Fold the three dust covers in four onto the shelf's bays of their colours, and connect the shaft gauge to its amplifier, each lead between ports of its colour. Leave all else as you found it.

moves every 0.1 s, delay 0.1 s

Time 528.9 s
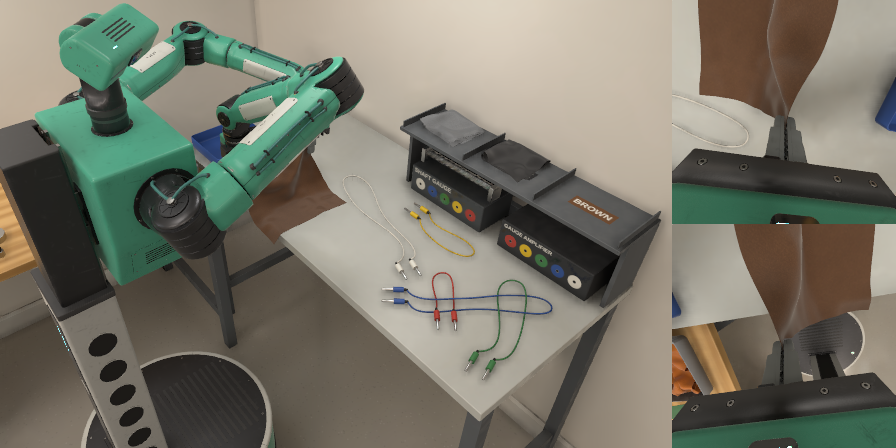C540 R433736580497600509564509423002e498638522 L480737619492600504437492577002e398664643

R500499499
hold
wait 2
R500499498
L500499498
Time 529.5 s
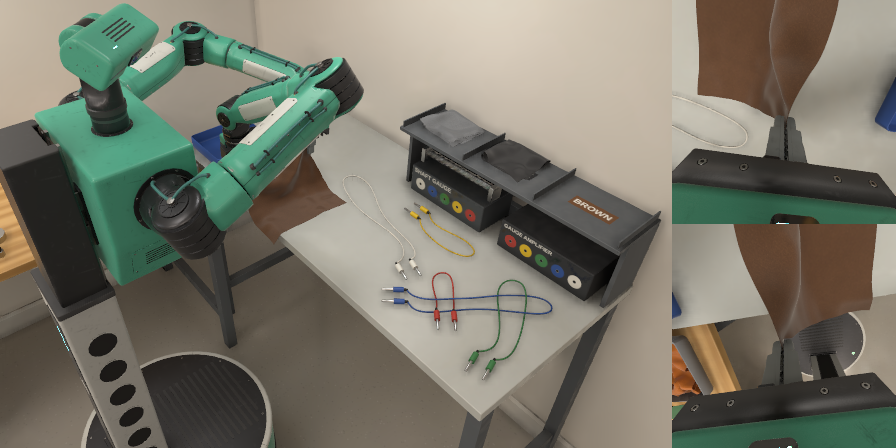C540 R433736581497600509564509424002e498638523 L480737619492600504436491577002e398664643

R500499498
L500499498
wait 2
R502500497501501501500 L502499497502500501500
R504500494503501502500 L505500494503500502500
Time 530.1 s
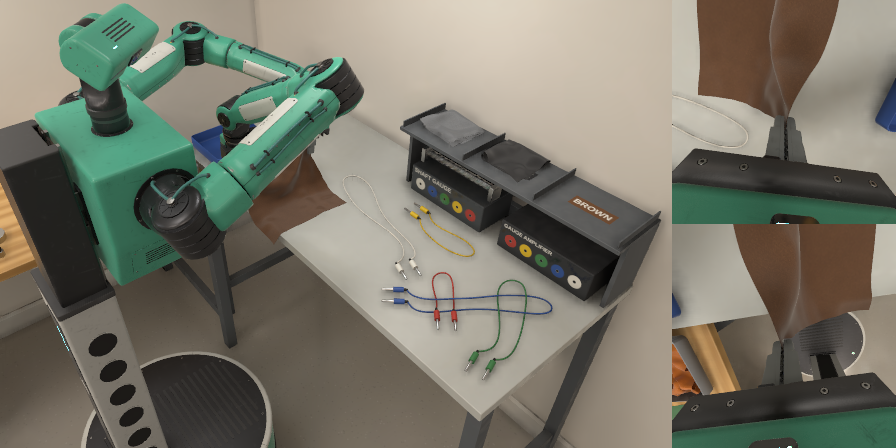C540 R433736580497600509564509424002e498638522 L480737619492600504436491577002e398664643

R508501489504500503500 L509501491504500503500
R511502486506500504500e517501480 L512502488506501504500e526497485
R512504485507500505500e520503477 L513502486507501505500e530497480
R512504484507500505500e521506475 L513503485507500506500e530499479
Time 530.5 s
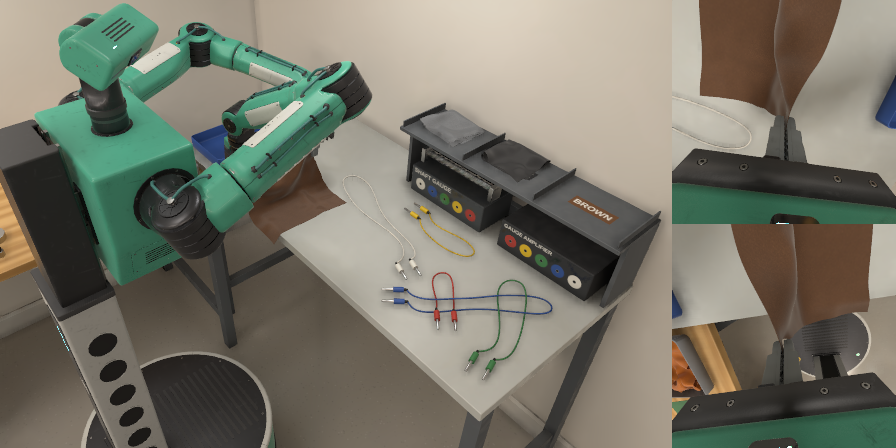C540 R436737577493599514563516424002e503638517 L484738616487599510437485576002e405663639

R512505484506500505500e522508474 L513505484507500505500
R512506484506500506500e521510473 L512506484507500505500
R511508484507500506500e520511473 L511507485507500505500
R510510485507501505500e520515474 L510509486506500505500
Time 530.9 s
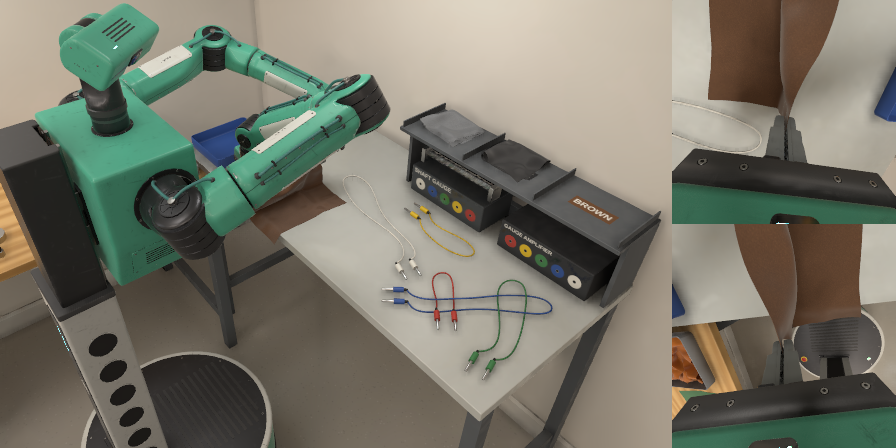C540 R441739571485596524561528426002e512640506 L490740610480596520439472574002e416663630

R509511486506501505500 L509511487506500505500
R509513487506500505500 L509512488507500505500
R509513487506500504500 L509512488507500505500
R509514487506500504500 L509513488506500505500
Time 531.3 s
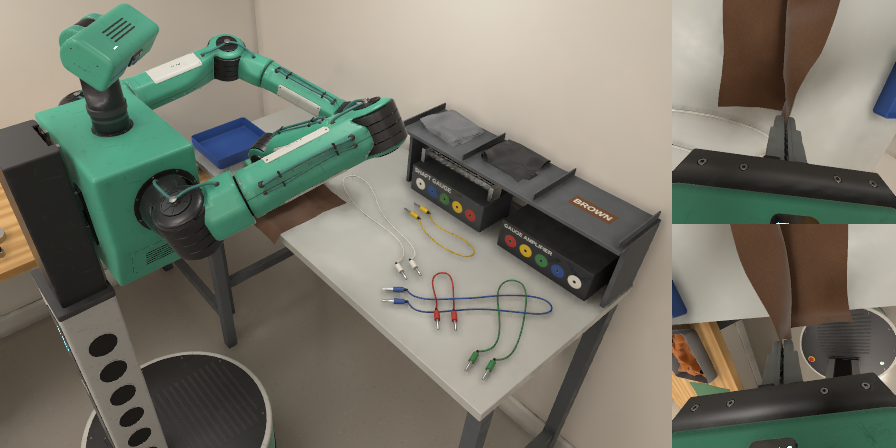C540 R446744565477592533558540429002e520647495 L494745604472592528441461571002e426666621

R509514488506500504500 L508514488506500505500
R508516488506500504500 L507515489506500504500
R507517489505500504500 L506515490505500504500
R506517490505500504500 L506516491505501504500
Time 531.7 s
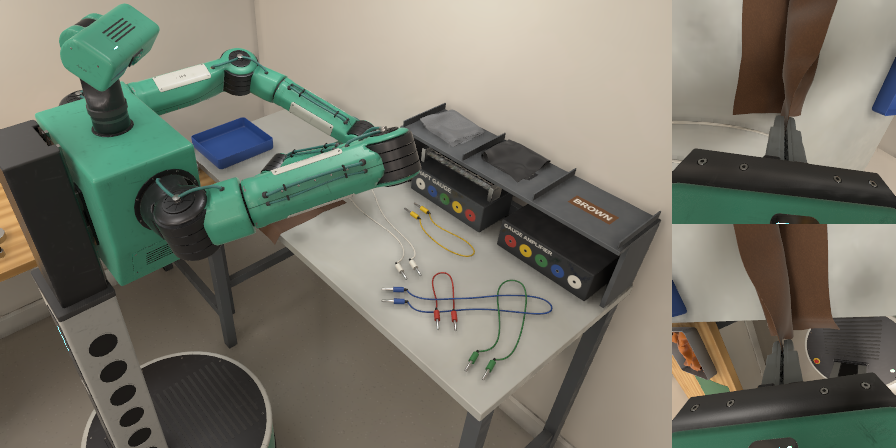C540 R450750560472587540556549433002e526657484 L498751600466587536445450567002e435671611

R506516491505500504500 L506516491505501503500
R506515491504500503500e505518481 L505514492505500503500
R504511494503500502500e503512487 L503510493503500502500
R502507497502500502500e502508491 L502507496502500502500
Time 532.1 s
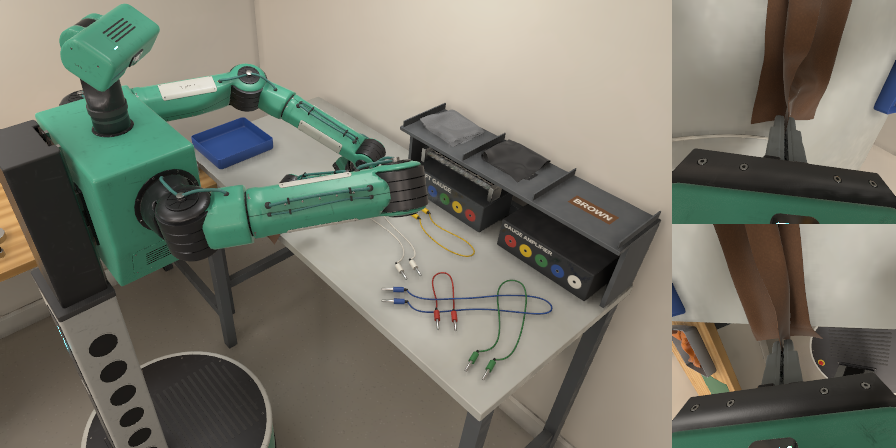C540 R453757556466582546553557437002e529667474 L501758596461582542448443563002e440678601

R500504498e501505495
R499501499
hold
hold
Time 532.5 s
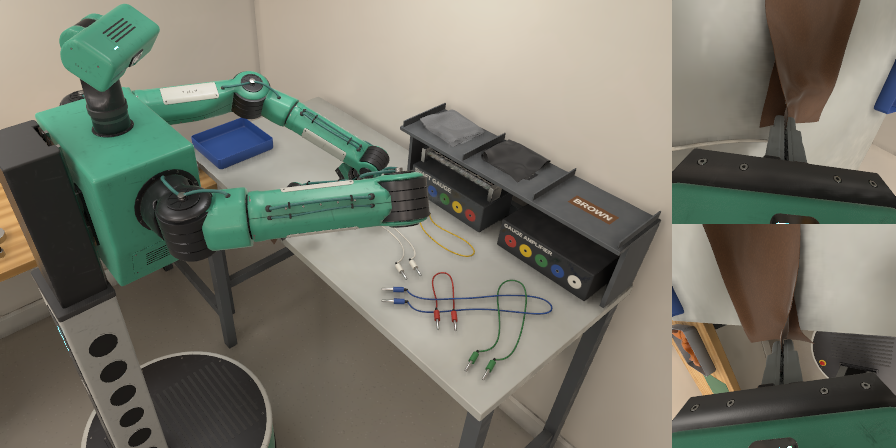C540 R454759555465581547551559438002e530670471 L502760595459581543449441562002e442680598

hold
hold
R497499502 L498499501
hold
hold
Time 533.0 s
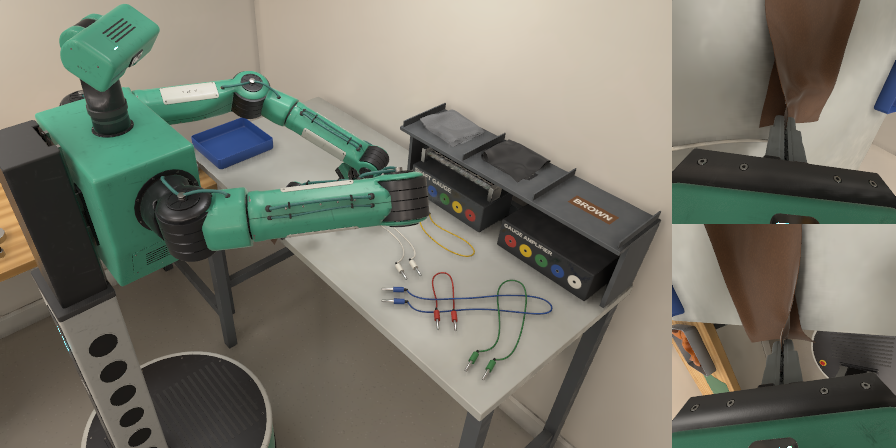C540 R453759556465581547552559438002e530670472 L502760595460581543449441562002e442680598

L498499500
hold
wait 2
R499499499500500500518 L499499500500500500518
R500499499 L499498499
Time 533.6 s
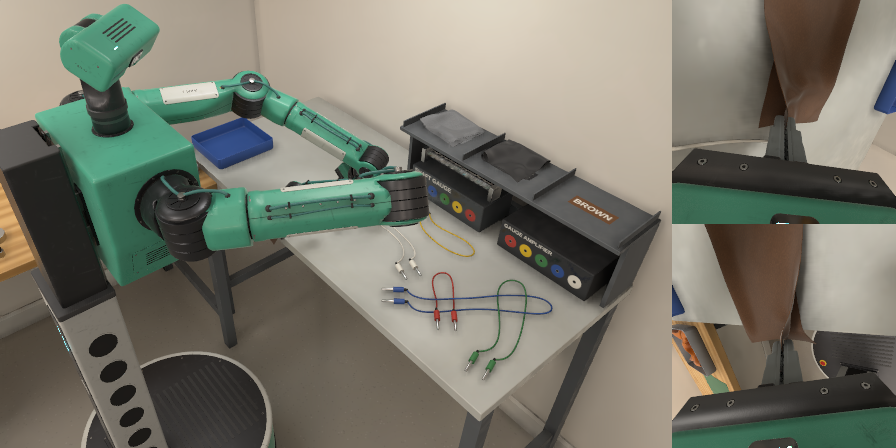C540 R453759556465581547552559438006e530670472 L502760595460581543449441562002e442680598

R500499499
Re500497501
L499499500
hold
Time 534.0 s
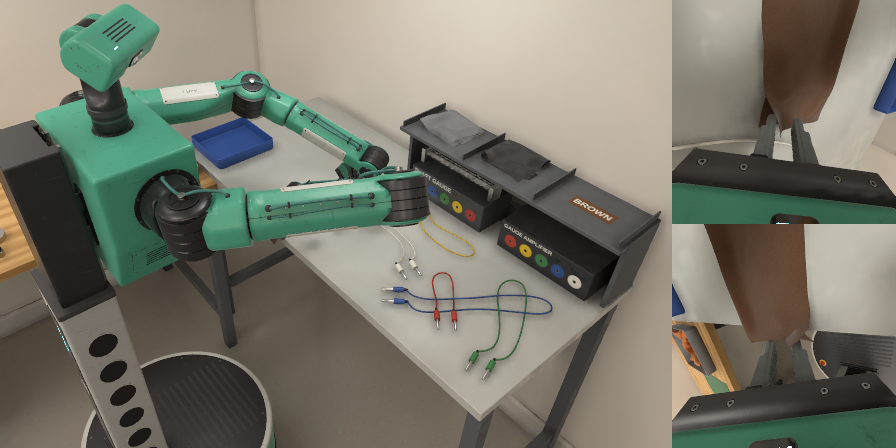C540 R454759556465581547551559438020e530669472 L502760595459581543449441562020e442680598

hold
R500499497 L501499497
R503498493500500500503 L503498494500500500503
R508495489e501488487 L507495489500500499500
R510492487500500500505e500485485 L509491486499500499505
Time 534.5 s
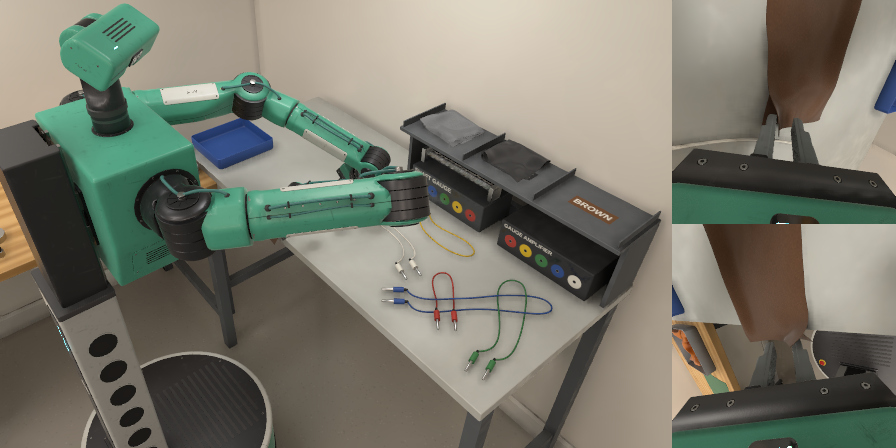C540 R455759554465581547551559438023e530669470 L503760594459581543449441562023e443681596

R511486489e500480483 L508484486497500498500
R510479492500500499506e499481482 L505476490496500496506
R509474497e499486480 L501470494494499495500e495477512
R507472500500499497503e499489482 L497467497493498494503
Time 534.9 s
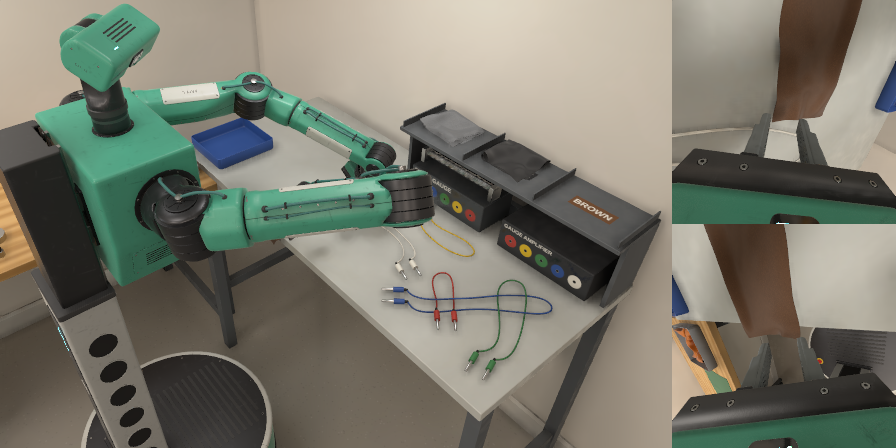C540 R460753550465581548552559438034e530662462 L507754588462583540447445564034e444677594

R507477501499496494500e498485493 L494471499493495494500
R508483502499494491500e496479504 L492479501494492494500
R508489503499493487500 L491485503494489494500
R509493502499492485504 L489488504494488495505
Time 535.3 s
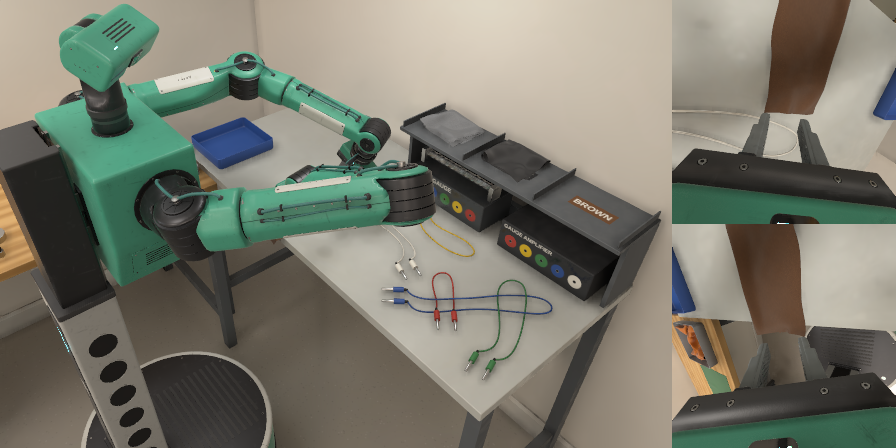C540 R464744550469584545559554440037e529656458 L506742587467590530438456565037e439668603

R508494502498492484500 L488489505494487495500
R508494501498492484500 L489490504495487495500
R509494501498491484500 L489490504495487495500
R509494501498491484504 L489490504494487495503
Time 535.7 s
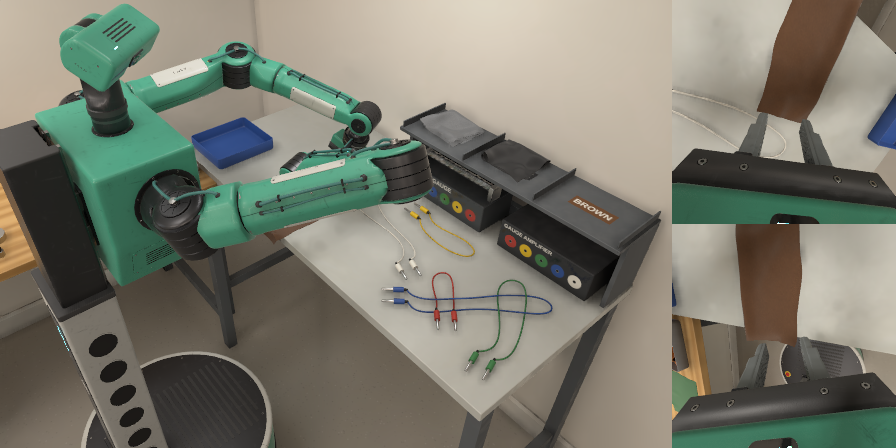C540 R468741551484590541576538447041e527647464 L502738589471594517424466556042e433666613

R509494502498491484500 L489490505494487494500
R509493502498492484500 L489490505494487494500
R509493502499492484500e491482516 L489489504494487495500
R509493502499491484504 L490489504495487495505e481496518
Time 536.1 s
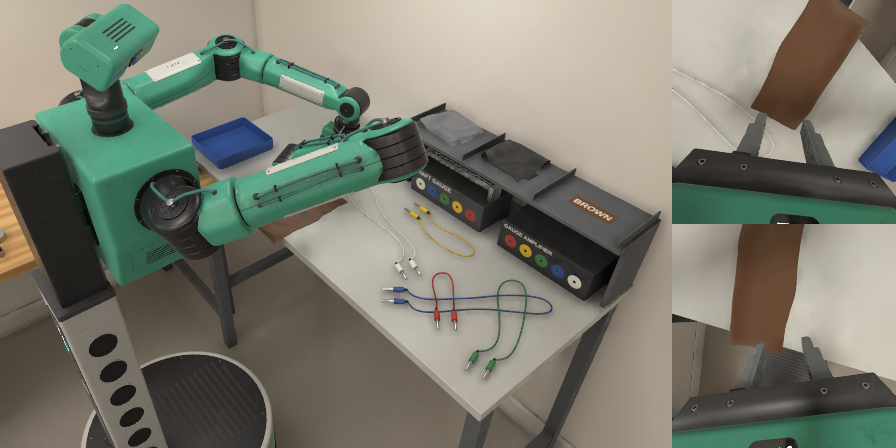C540 R473739551500593538589517457045e524640470 L498734591477597504412478542045e425665623

R509493502498491485500 L490490504495487495500e481495517
R509493502498492485500e495493513 L490490504495487495500e479498517
R508494503499492486500e497497510 L490492504495488494500
R507495503499492487503 L490494503496487492500
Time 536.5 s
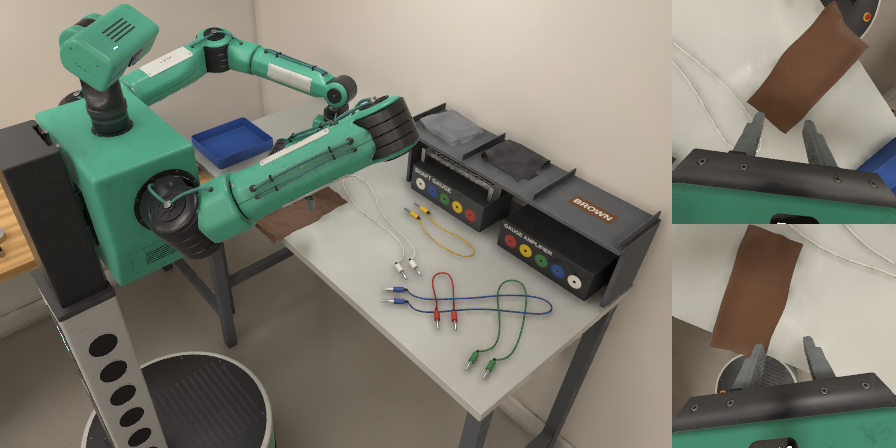C540 R477736552516591537595496469049e521634476 L494730593485599493404487526050e416663631

R505496503499491489500 L489498502497487491500
R503498503500491492500 L489499502497486489504
R502499503500491493500e503506501 L489501501498486489500
R502499504500491493503e506513499 L489501501499487489500
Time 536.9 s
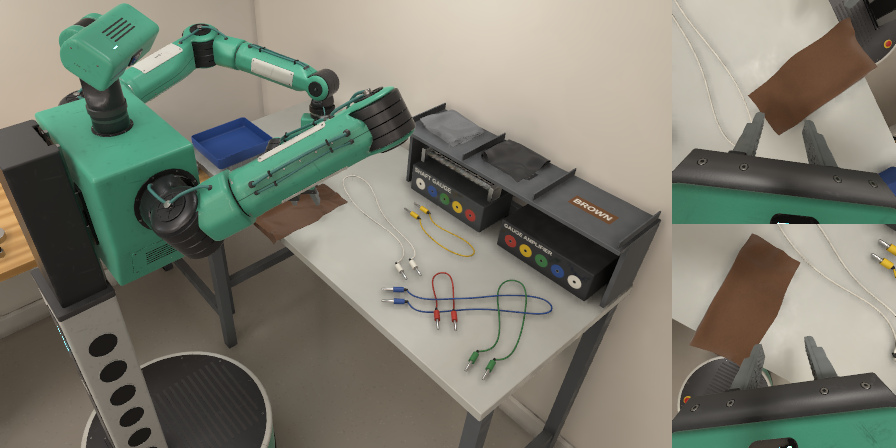C540 R480735554525588539596481481052e519632479 L490729594501599486400502507054e405664639

R503499504500491493500e504509500 L489501501499487489500
R503499504500492493500 L489501501498486489500
R502498504500492493500 L489501501498486488500
R502498504500491493500 L488501502498486488504e474502511
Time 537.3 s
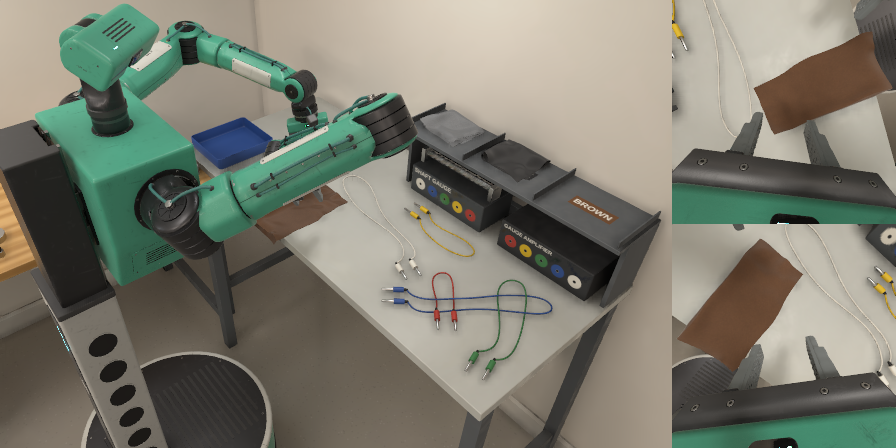C540 R481735556529586543595471494055e520634479 L486730594520597486402518487054e393664645

R502498503500491494500e503506499 L489500502498486489500e475501508
R503499503500491494503e506514496 L489500502499486489500
R503499503500491493500 L489501502499487489500
R503499504500491493500 L489501502499487489500
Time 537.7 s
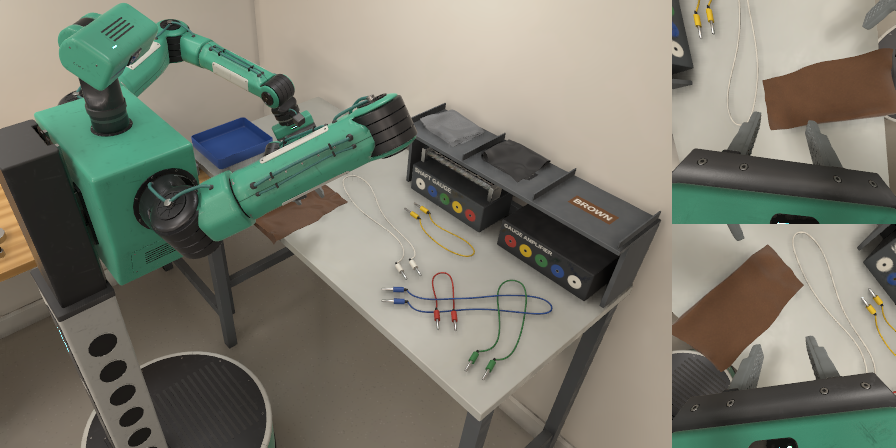C540 R482734558531583547592462506057e521636479 L481730596538592490412533467058e382665650

R502498504500491493500 L488500502499487489500
R502498504501492493503e503507499 L488500502499487488504
R502499503501491492500e505511498 L489501500501489488500
R502501502502490490500e506514498 L489503497503492488500
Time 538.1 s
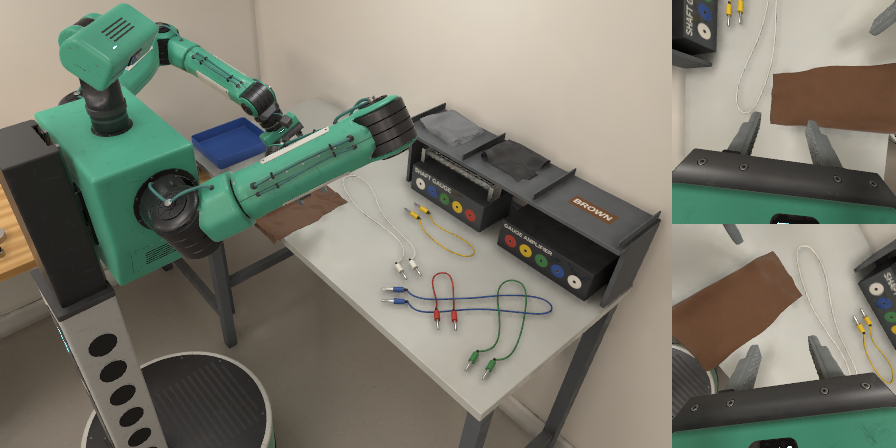C540 R484734560533579551586453518061e521637480 L476731597554584498426546451061e373669652

R502501502503489488500 L489505494506496488500
R502501502504489487503e507519498 L489505492508498488503
R501501503504489487500e510526495 L489505491510500487500
R501502502504489487500e510528494 L489506491510500488500
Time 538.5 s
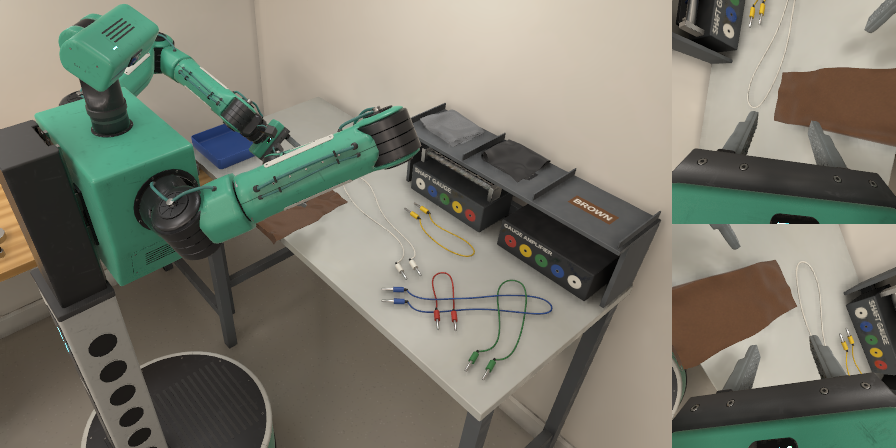C540 R485734561537572559574439528064e523643479 L472733595568573508440562450065e369676653

R501501502505490487500e509528493 L489505491510500488500
R501501501504490488500e508529489 L490504491509500489500
R500501501503492491500 L492503493507500491500
R501500500502495494503e504515492 L495502495505500494500
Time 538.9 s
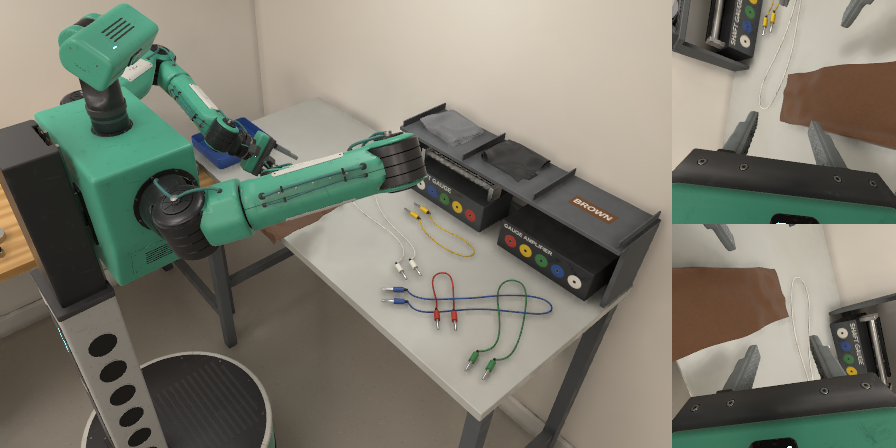C540 R485735562539561569556425534064e527654476 L467735591579558517451578460065e367685653

R500499500
R500499500501500499500
L499499499
R499500499
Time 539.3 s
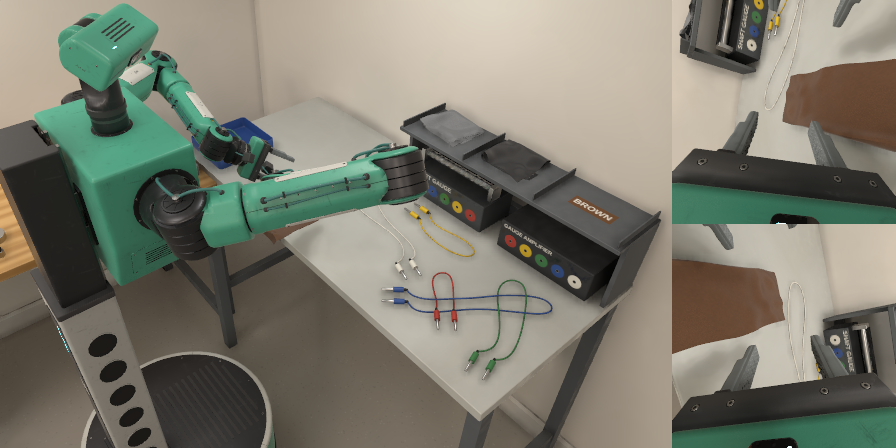C540 R485735563539557572551421535067e528658474 L466736590582553519455582464065e367689652

hold
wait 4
R500499499 L500500499
hold
R500499499
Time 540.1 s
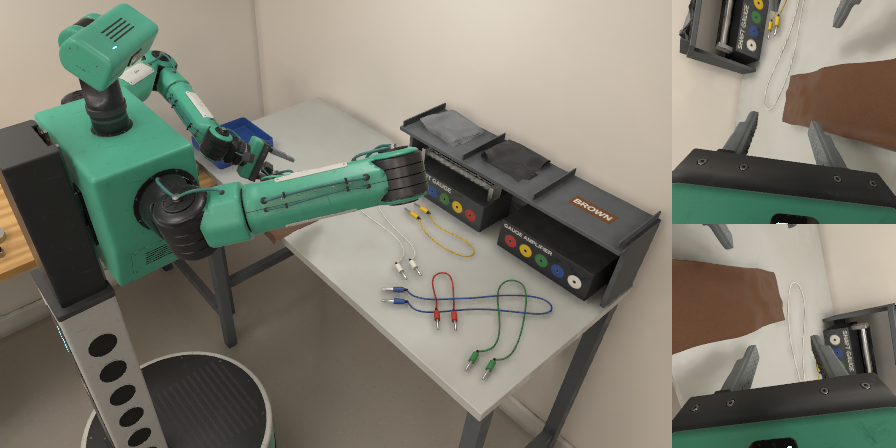C540 R485735563539557572551421535067e528658474 L466736590582554519455582464065e367689652

hold
hold
B496500500
B485500500
B470500500
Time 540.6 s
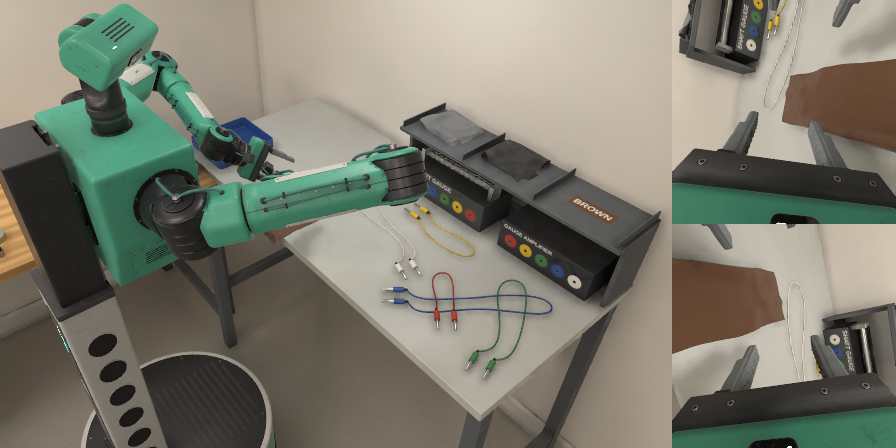C540 R485735563539557572551421535067e528658473 L466736590582554519455582464065e367689652

B456500500
B446500501
B442500501
B444500500
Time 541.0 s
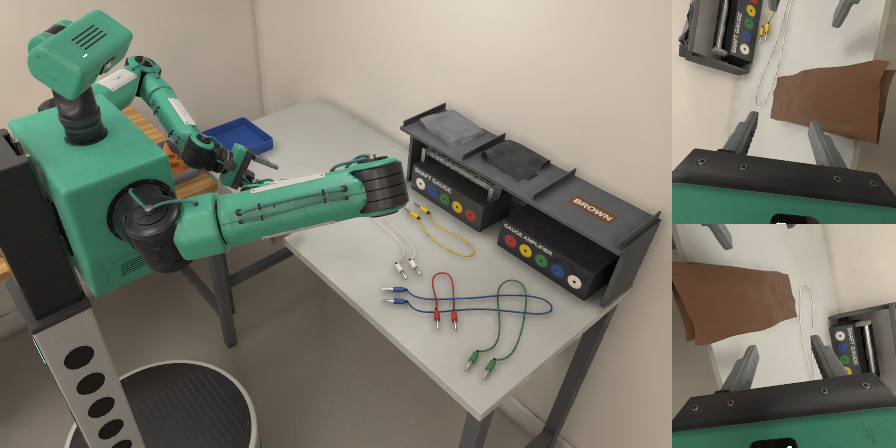C540 R472735552539557572551421535067e515658463 L453736579582553519455582464065e354689641

B452500500
B463499500
B479499500
hold
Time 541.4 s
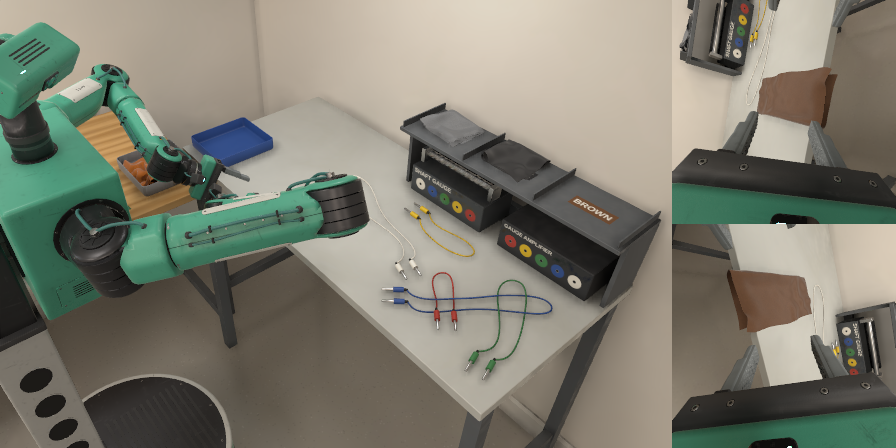C540 R456735538539557572551421535067e499658450 L436736566582553520456582464065e338689628

hold
hold
hold
hold
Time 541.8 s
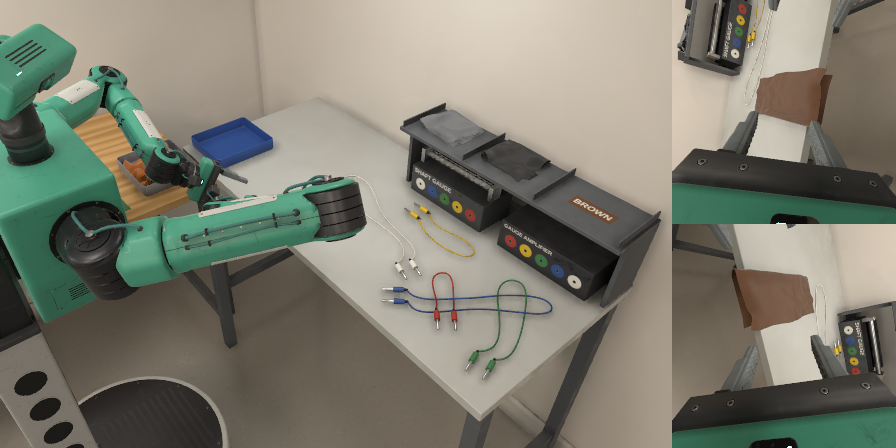C540 R456736538539557572551421535067e498659449 L436737565582554519455582463065e337689627

hold
hold
hold
R499503500501500498500e501509502 L500503500501500498500
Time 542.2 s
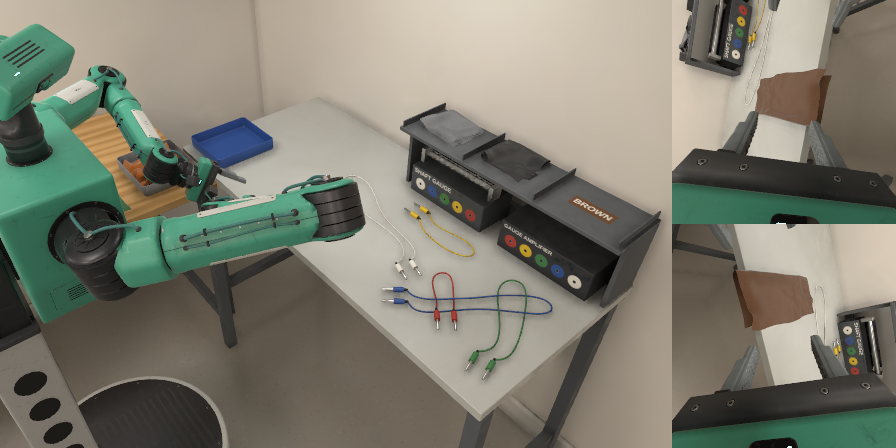C540 R455735537539557572551421535067e498658449 L436736565582553519455582464065e336689627

R497508501503500495500e503523504 L499507500503500496500
R497515504505499492500e503540505 L499514501506499493500
R496521506507499489500 L500520501508499491503
R495525506509499487500e499560506 L500524502509499489500
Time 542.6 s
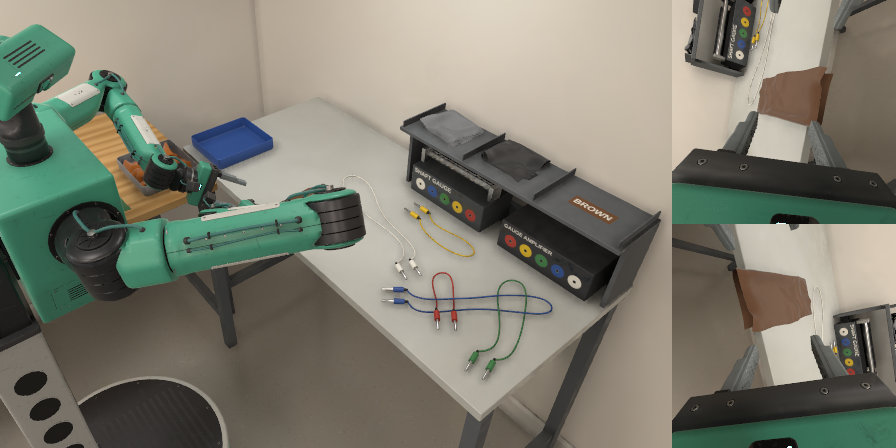C540 R454738539542552575546417532067e499667450 L436740565585548522460586467065e336694626

R494526507510498487500e496562502 L499526502510499489500
R495527506510499487500e492562499 L499525501510499488500
R494525506510499486500e489554502 L499524501510499488500
R494526506509499486500e487552499 L499525502509499488500
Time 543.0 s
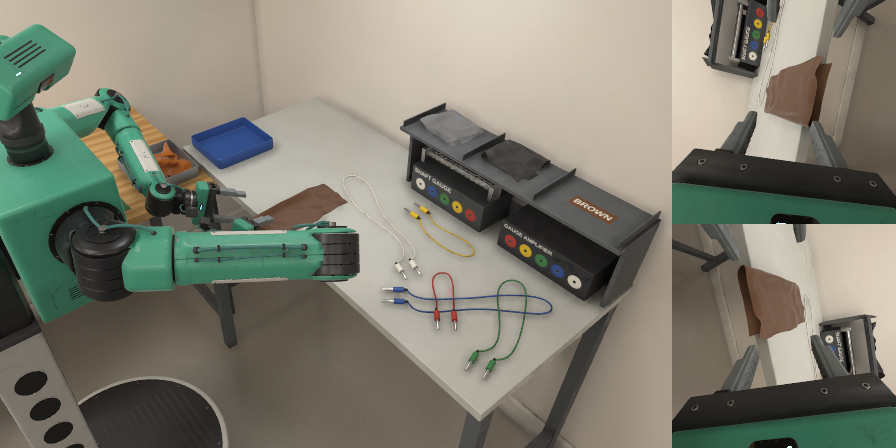C540 R452749542548533581529407520067e497692453 L436750566591531529475595479068e335706623

R494526506509498486500e486545500 L499525502509499488500
R494525505509498487500e485541500 L499524501509499489500
R494523505509498488500e484538498 L498522501509499490500
R494518504507499491500e486531497 L498517500507499492500
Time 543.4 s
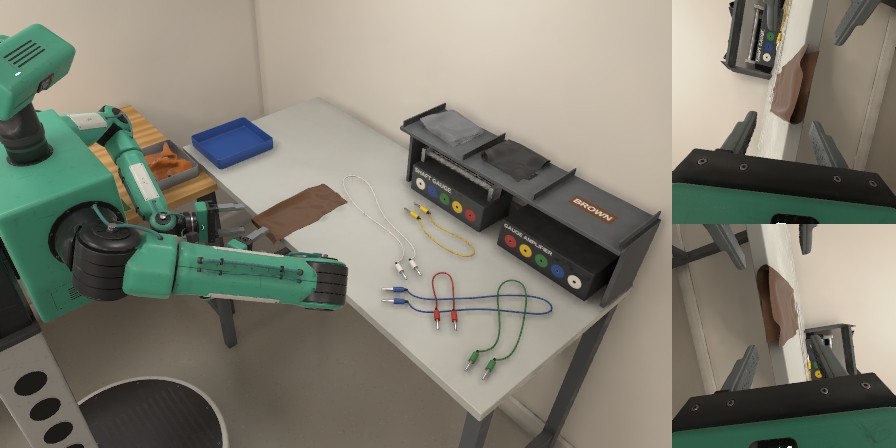C540 R450760545551511585510401507067e491711453 L435761567594511532491599492068e335718618

R496510502504499494500e491519497 L499510500505500495500
R498505500 L499505499
L499501499501500499500
hold
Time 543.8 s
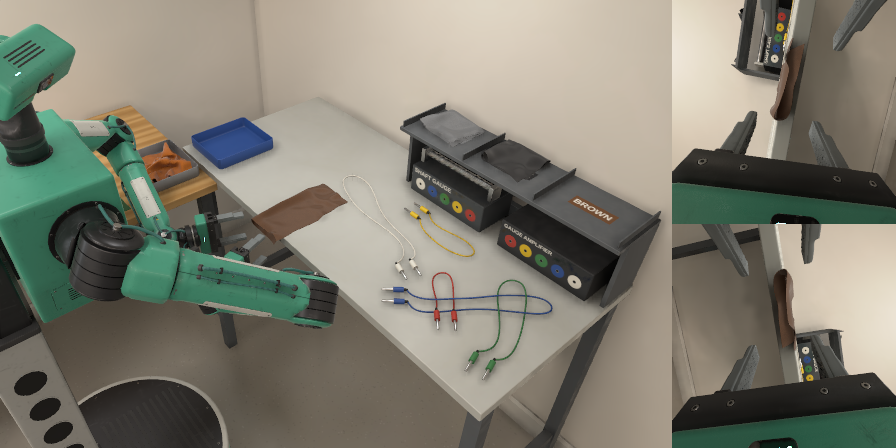C540 R449765547551500586501400500067e487721452 L435767567594501533499600500068e336723616

hold
R502498500 L502498501
R505498500500500500495 L504498501500500500494
R509498500 L508498502
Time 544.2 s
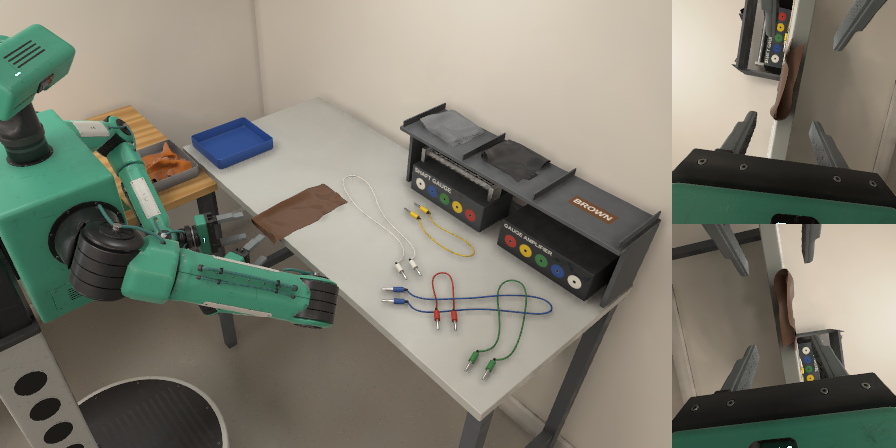C540 R449765547550501586501400500067e487721451 L435767567594500533500600500068e336723615

R512497500500500499496 L510497503500500500496
R513497502 L512497503
R512497503501500500496 L512497503500500500497
R510498505 L511498503
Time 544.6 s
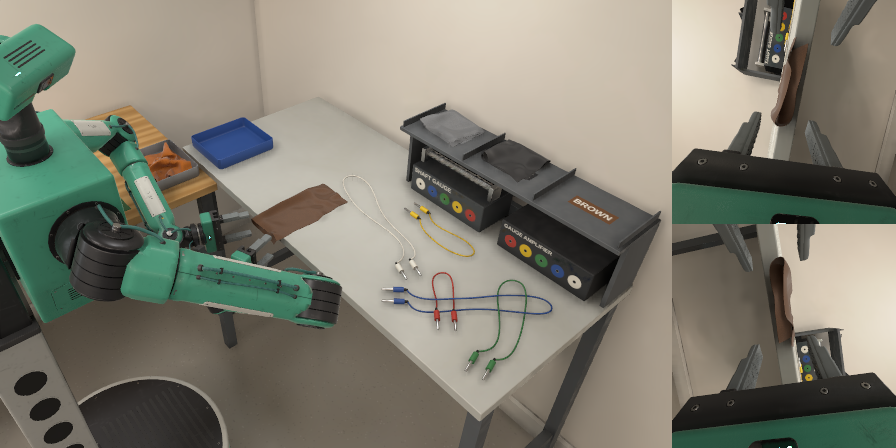C540 R454765547550500586500400500058e489718450 L439766569594500533500600500057e338722615

R507498507 L510498503500500500497e508496500
R505499508 L509498502e508496500
R505499507500500500496 L508498502e507497500
R503499505 L506499502
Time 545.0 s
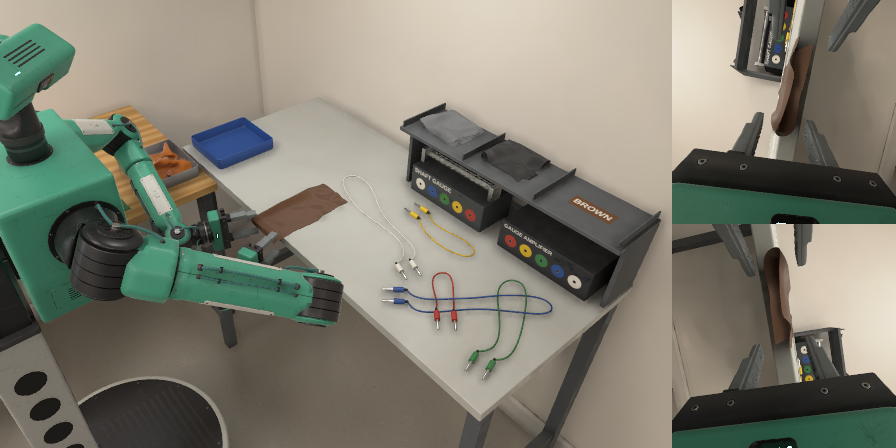C540 R457764551551500586500400499054e489717450 L444765570594500533500600500051e341721615

R502498503 L504499501
R501499501 L501499500
hold
hold
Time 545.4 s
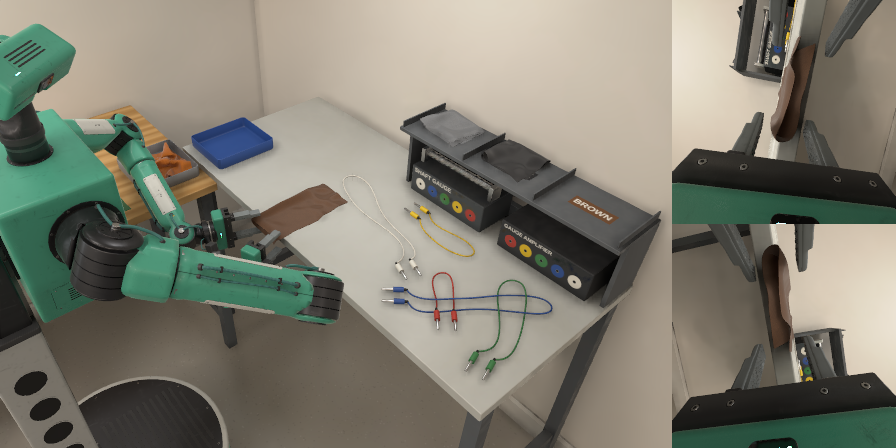C540 R459764552550500586500400499050e489716450 L446765571594500533500600500051e342721615

hold
R499498500500501500491 L500498500500500500490
R499497500500501500482 L500497500500500500481
R499497499500500500500 L499497500
R500497499500499500491 L499497499500500500491
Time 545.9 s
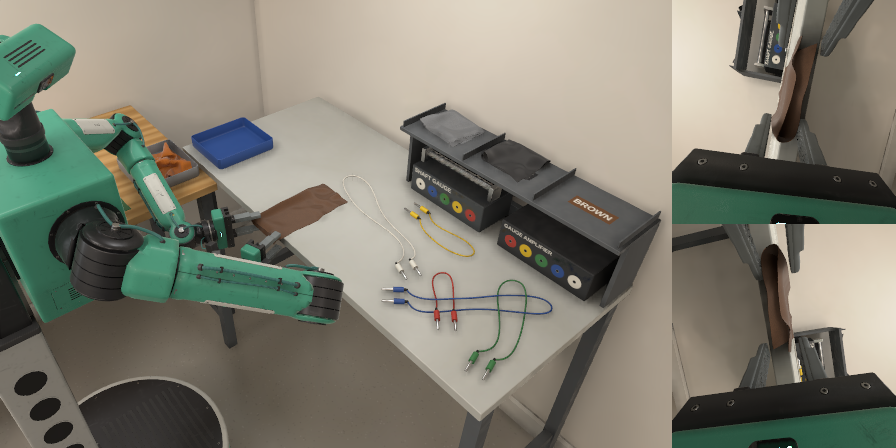C540 R459764552551500586500400500032e489717451 L446765571594500533500600500032e342721615

R500497499 L499497499
R500497499500500500492 L499497499500500500492
R499497499 L499497500
R499497499e501496504
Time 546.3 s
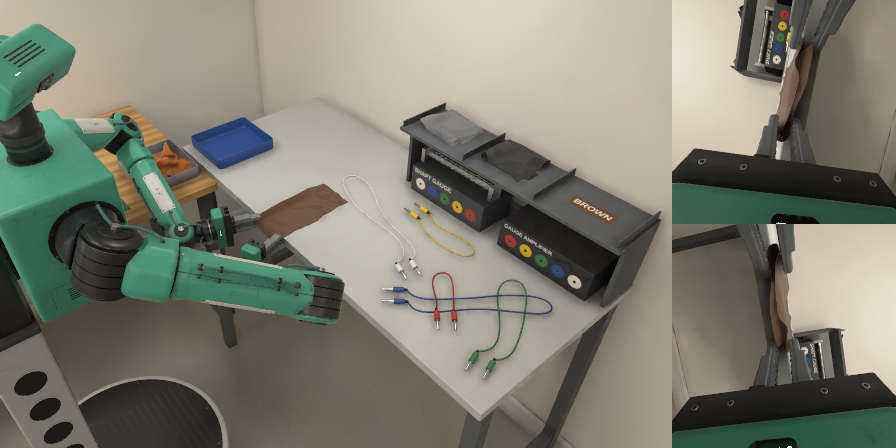C540 R459763552551500586501400500015e490716450 L446764571594501533499600500015e342720616

Re501497504
hold
hold
R500499500500500500494 L500498499500500500494
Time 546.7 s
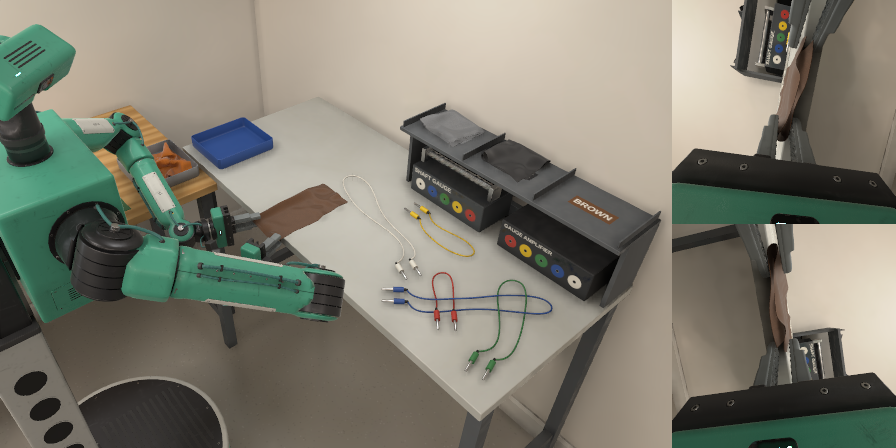C540 R459763552551500586501400500015e490715451 L446764571594501533499600500015e342720616

hold
hold
R499499499
R499499499500500500495 L499499500500500500495
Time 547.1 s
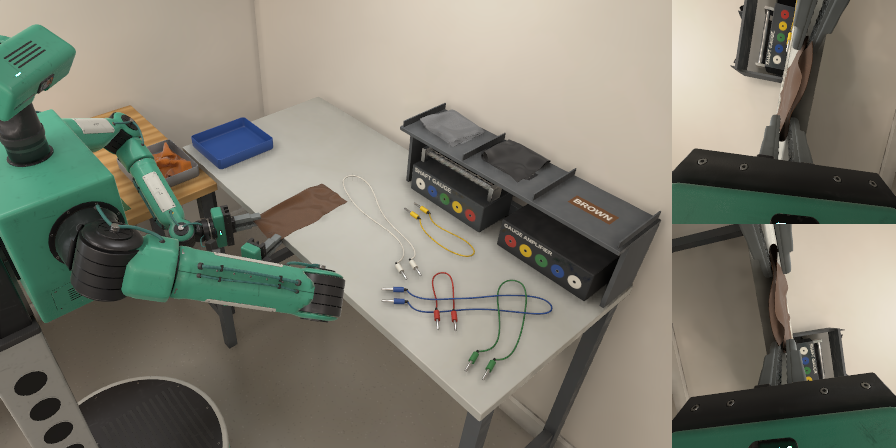C540 R459762552551500586501400500007e490715451 L446763571594501533499600500011e342720616

L499499500500500500495
hold
hold
L499499499
L498498498
